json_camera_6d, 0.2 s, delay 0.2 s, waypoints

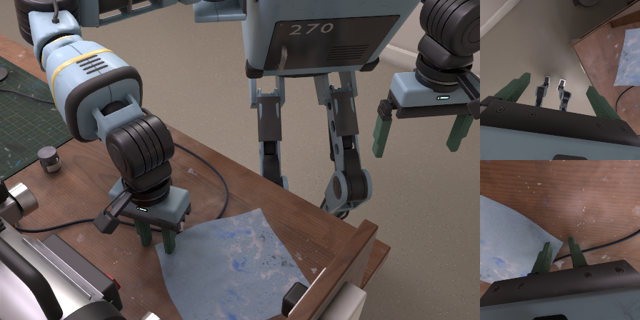R -135 135 784, 0 74 68, -94 -23 25, 32. L 272 -23 735, 0 73 68, -99 8 -8, 110. Camera 1406, 0 -73 -68
{"right": {"position": [-0.135, 0.135, 0.784], "rotation": [-0.345, 0.635, -0.691, -0.939, -0.234, 0.253], "gripper": 0.032}, "left": {"position": [0.272, -0.023, 0.735], "rotation": [0.115, 0.676, -0.728, -0.993, 0.077, -0.085], "gripper": 0.110}}

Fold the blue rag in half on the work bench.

{"right": {"position": [-0.135, 0.135, 0.784], "rotation": [-0.344, 0.635, -0.691, -0.939, -0.234, 0.252], "gripper": 0.032}, "left": {"position": [0.272, -0.023, 0.735], "rotation": [0.115, 0.677, -0.727, -0.993, 0.077, -0.085], "gripper": 0.110}}
